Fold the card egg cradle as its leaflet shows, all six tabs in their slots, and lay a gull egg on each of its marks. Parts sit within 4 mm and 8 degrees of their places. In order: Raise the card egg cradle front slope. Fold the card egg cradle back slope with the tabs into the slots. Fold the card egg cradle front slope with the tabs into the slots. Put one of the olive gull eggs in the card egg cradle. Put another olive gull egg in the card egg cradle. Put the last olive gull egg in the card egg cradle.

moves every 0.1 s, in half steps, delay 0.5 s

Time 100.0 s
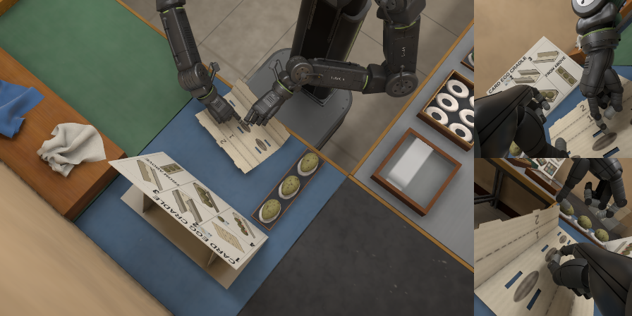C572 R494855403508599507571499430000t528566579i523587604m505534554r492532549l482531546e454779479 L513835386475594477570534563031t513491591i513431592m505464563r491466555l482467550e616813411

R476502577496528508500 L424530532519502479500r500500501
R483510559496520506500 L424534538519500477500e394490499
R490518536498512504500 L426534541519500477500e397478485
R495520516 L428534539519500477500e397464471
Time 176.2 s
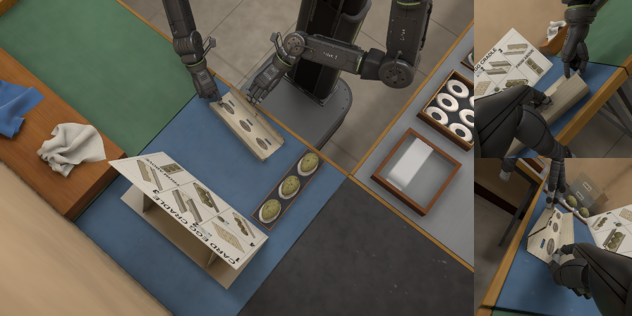C572 R482858421502600498549498413000t528566579i524592602m505534554r492532549l482531546e456762491 L520846418488599489574516565080t512507604i517415606m503414605r489414602l477415587e610788408

L488508491
Ri500488503 L490508494498500502500
L490506494
Ri500489503 L490506494498500502500
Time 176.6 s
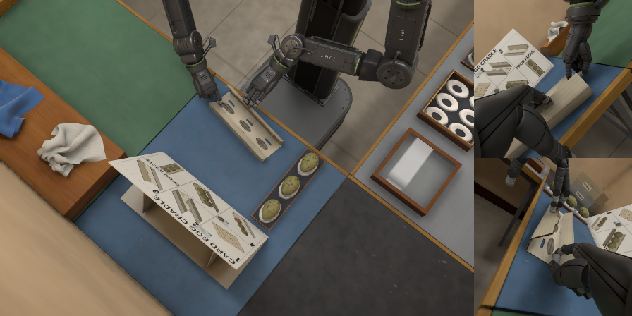C572 R481858421502600498549498413000t528566579i524592602m505534554r492532549l482531546e456762491 L518846416487598489574517565080t512507604i518416606m503414605r489414602l477415587e609788407

L490506494
L490508494
L492508496i500499500
L492508496498500502500
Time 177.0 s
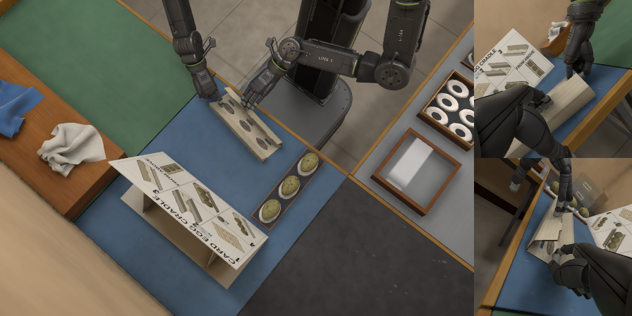C572 R481858421501600498549498413000t528566579i524592602m505534554r492532549l482531546e456762491 L516847414486598488574519565080t512507604i518415605m503414605r489414602l477415587e607788407

L494508494i500501501m501499501
L494508494
hold
Lm501499500
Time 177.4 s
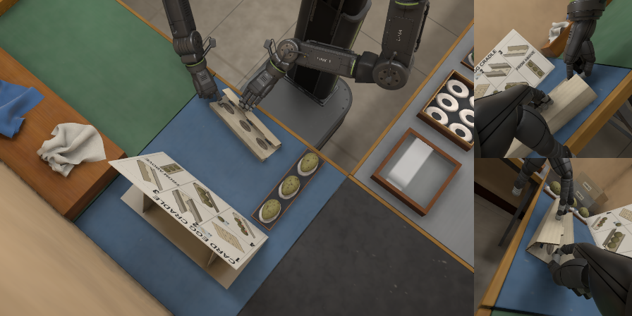C572 R481858421501600498549498413000t528566579i524592602m505534554r492532549l482531546e456762491 L515848413485598487574520565080t512507604i518414605m503415605r489414602l477415587e606788407

Lm501499500
Ri499489503
hold
Ri499490503
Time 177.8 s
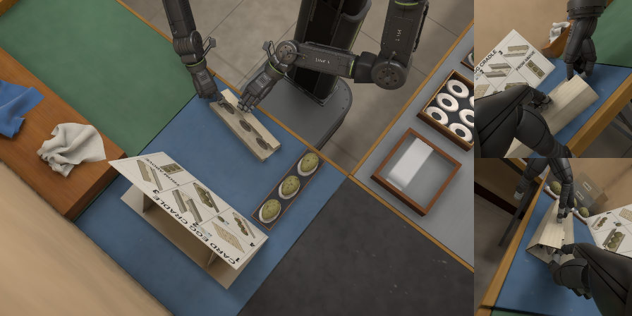C572 R481858421501600498549498413000t528566579i524592602m505534554r492532549l482531546e456762491 L514849412484598486573521564080t512507604i518415605m503415605r489414602l477415587e605788407

L500502502
L500504502
L500506502
L500508502m501499500
L502508502
L502508502
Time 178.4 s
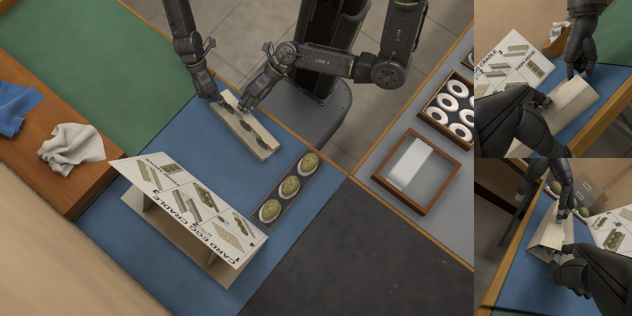C572 R481858421501600498549498413000t528566579i524592602m505534554r492532549l482531546e456762491 L514849412484598486573521565080t512507604i518415606m504415605r489414602l477415587e605788407

L502508504
L502508502
L502510502m500502501
L502510502m500503501
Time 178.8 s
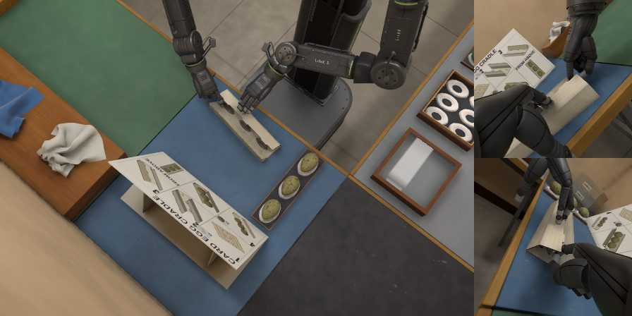C572 R481858421501600498549498413000t528566579i524592602m505534554r492532549l482531546e456762491 L514850412484598486573521565080t512507604i518415606m504413605r489414602l477415587e605788408

L502510502m500504501
L502512502m500505501
L502512502m501506501
Ri499489504 L504512502m501507501
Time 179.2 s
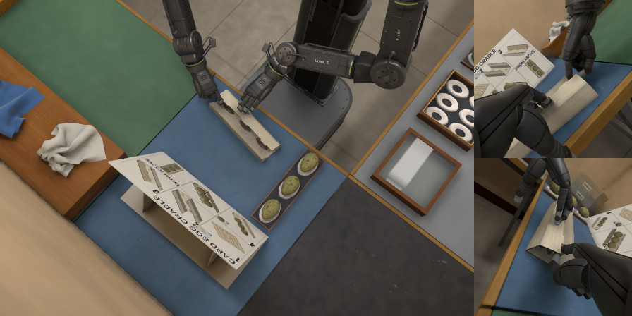C572 R481858421501600498549498413000t528566579i524592602m505534554r492532549l482531546e456762491 L514851412484598486573522564081t512507604i518415606m504411605r489414602l477415587e605788408

Rt500501498 L506512502i500499499m501508501
L506514504m501509501
Rt500502497 L506514504i500500499m501510501
Li500500499m500511502
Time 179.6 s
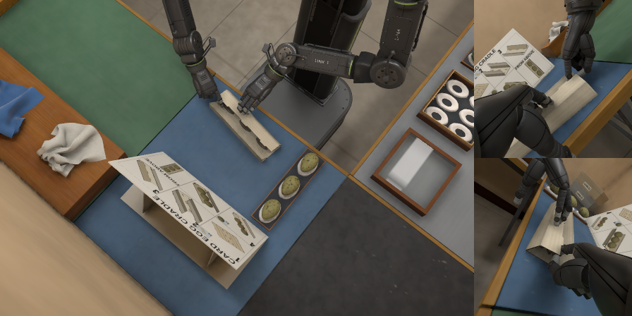C572 R481858421501600498549498413000t528565580i524592602m505534554r492532549l482531546e456762491 L514852412483598485573522564081t512507604i518415606m503410605r489414602l477415587e605788408

Li500500499m500512502
Rt500502496i499488503 Li501500499m500513502
Rt500503496 Li501499498m501514501
Li501498498m501514502
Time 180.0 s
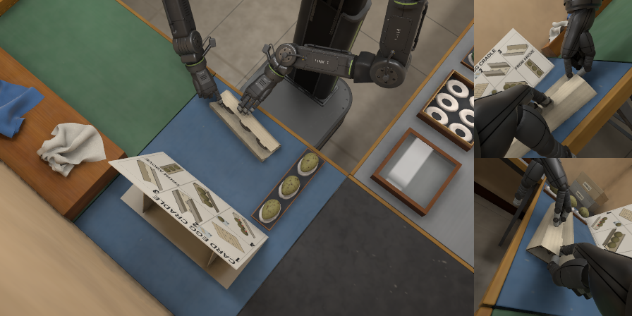C572 R481858421501600498549498413000t528564581i524593602m505534554r492532549l482531546e456762491 L514852412483597485573523564081t512507604i517414605m503410604r489414602l477415587e605789408

Ri499490503 Li501498498m501515502
Rt500503496i499489503 Lm500516501
Li500501501m500517501
Rt500503496 Li499503502
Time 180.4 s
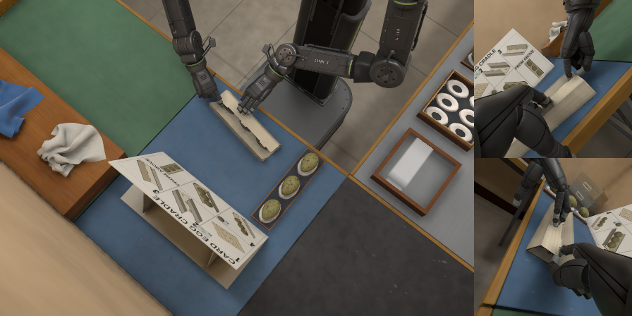C572 R481858421502600498549497413000t527564580i524593602m505534554r492532549l482531546e456762491 L514853412483597485573523564081t512507604i517413605m503410605r489414602l477415587e605789409

Ri499488503 L508510504m501518501
Rt500504496 Lm501519501
L510510506i500502501
L510510506m501520501
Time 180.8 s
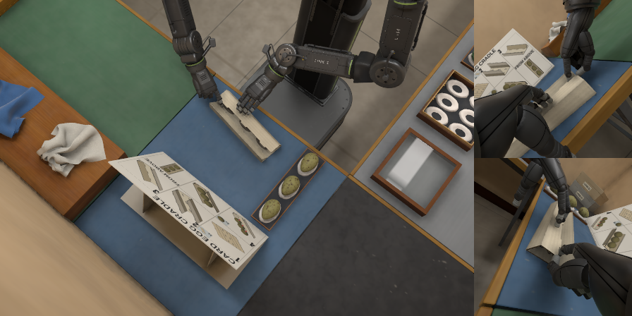C572 R481858421502600498549497413000t528565580i524593602m505534554r492532549l482531546e456762491 L514853412483597485573523564081t512507604i518411603m503410604r489414602l477415587e605789409

Ri499487504 L510512506i500503501
L510514506m500521501
Rt499504495 L510514508i500504501
Ri499486504 L510514508m500521501
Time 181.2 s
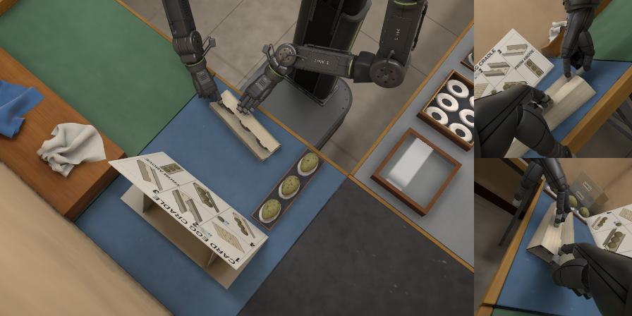C572 R481858421501600498549498413000t528565580i524593601m505534554r492532549l482531546e456762491 L514853412483597485573523564081t512507604i518413605m503411604r489414602l477415587e605789409

L512516509i500505501m500522501
Lm501523501
Ri498485504
Li500505502m501524501
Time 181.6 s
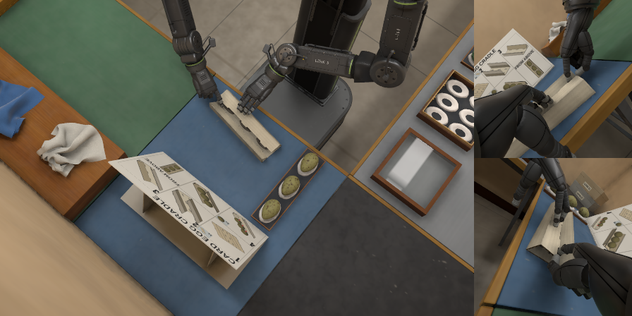C572 R481858421501600498549498413000t528565580i524594601m505534554r492532549l482531546e456762491 L514853413483597485573523564081t512507604i518413605m503411604r489414602l477415587e605789409

L508516504
Rt499504494 Li499506502m501525501
Ri498484504 Li499507502m501526501
Rt500504493
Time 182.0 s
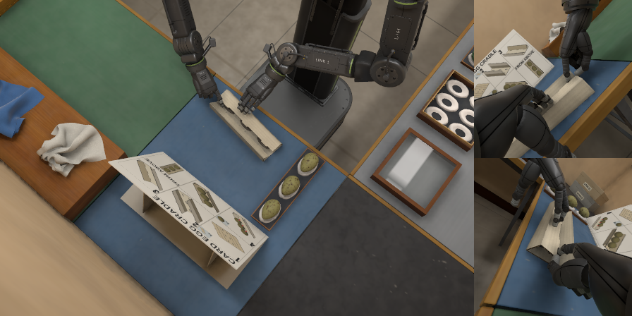C572 R481858421501600498549498413000t527565580i525594601m505534554r492532549l482531546e456762491 L514853413482597484573524564081t512507604i518413605m503411605r489414602l477415587e606789409

Lm501527500
hold
Rt500505492i498484504 Lm501527500
Li500506501
Lm501528499
R498508504t499505491i497483505 L508514504
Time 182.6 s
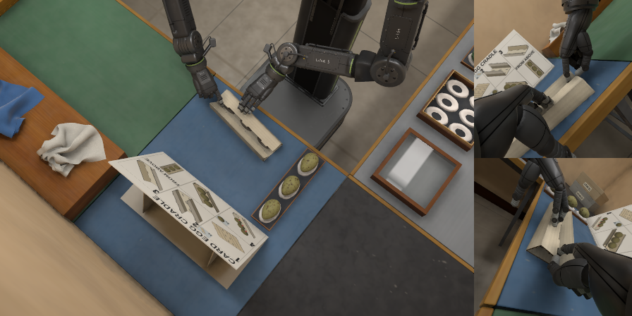C572 R481858421501600498549497413000t527565581i525593601m505534554r492532549l482531546e456762491 L514853413482597484573524564081t512507604i517414605m503412605r489414602l477415587e606789410

R498504504 L506510502i500506501m501528499
R498498504 L506508502m501528499
R498494502t499506491 L504510500
R496490502i499484504 Li500504501
R494486500i499485503
R494484500i499485503 L508514504i500502501
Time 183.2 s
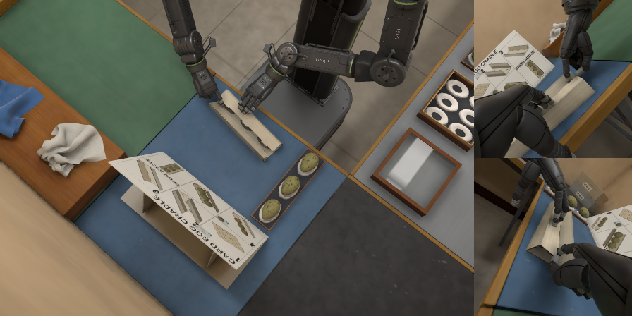C572 R481858421502600498549497413000t528565580i524593601m505534554r492532549l482531546e456762491 L514853413482597484573525564081t512507604i518414605m503413605r489414602l477415587e606789410

R492478498 Li499501501m501524500
R494470500 Li499500500
R500464502t500501497i500500499 Li500498500m500517500
R502462502t500499501i501503499 Li500497499m500508500
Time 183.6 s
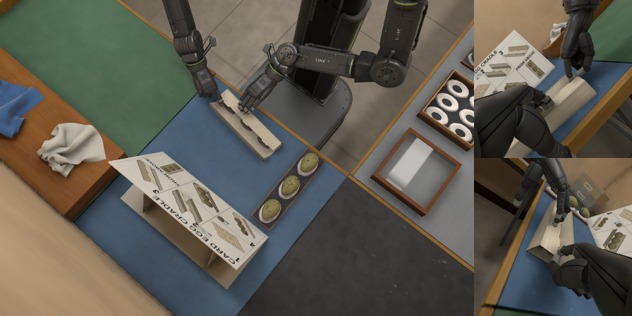C572 R482857421501600499549498413000t527565580i523589603m505534554r492532549l482531546e455760490 L514852412482597484573524564078t513507604i518418606m504416605r489414602l477415587e606789409

R508464504t500498502i501507498
R516472509t500498504i501509498 Lm500497501
R524482511i501510498 Lm499494501
R531488513i501508498 Lm499491501
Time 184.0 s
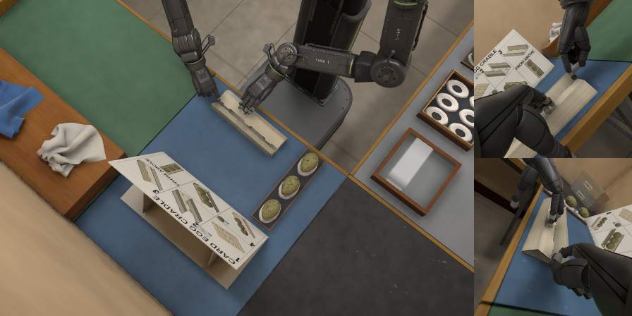C572 R480854421500600500549500413000t527568576i522578606m505534554r492532549l482531546e453758490 L514853413483597485573523564071t513507604i517418606m504429606r489414602l477415587e606789409

R529494515 Lm499491501
R522494511 Lm499490500
Lm500491499
R506498502 Lm500491499
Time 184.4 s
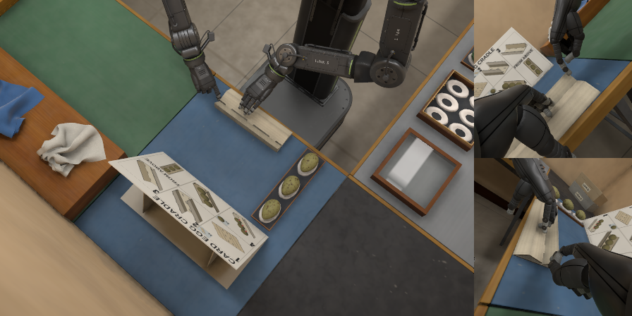C572 R481849422500600500549500413000t527566578i523584604m505534554r492532549l482531546e451755493 L514853413484598486573522564070t513507604i517418606m504433606r489414602l477415587e606789409

Lm500494499
Li501497499m500496499
Lm500499500
R504498496 Li501496499m500501500
